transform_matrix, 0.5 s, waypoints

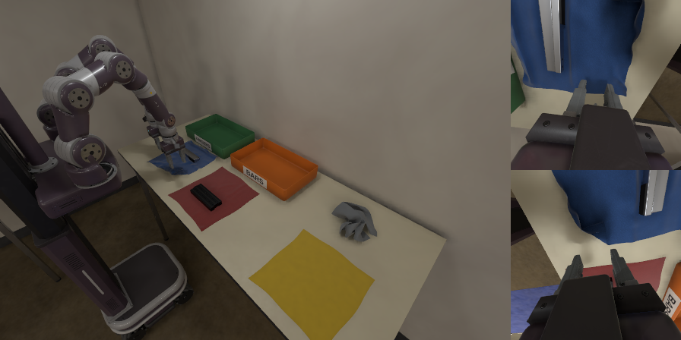R 380 -89 88, 0 0 -100, 100 1 0, 54. L 404 99 86, 1 0 -100, -100 0 -1, 35. Base. Camera 32 -1020 760, 53 58 -62, 73 -69 -3
right matrix: -0.007 1.000 -0.003 0.380 1.000 0.007 -0.002 -0.089 -0.002 -0.003 -1.000 0.088; gripper: 0.054
left matrix: 0.004 -1.000 0.008 0.404 -1.000 -0.004 -0.002 0.099 0.002 -0.008 -1.000 0.086; gripper: 0.035
base: 0.000 0.000 0.000

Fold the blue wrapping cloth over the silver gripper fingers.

right matrix: -0.007 1.000 -0.006 0.389 1.000 0.007 -0.003 -0.070 -0.003 -0.006 -1.000 0.069; gripper: 0.060
left matrix: 0.003 -1.000 0.019 0.339 -1.000 -0.003 0.001 0.129 -0.001 -0.019 -1.000 0.065; gripper: 0.045
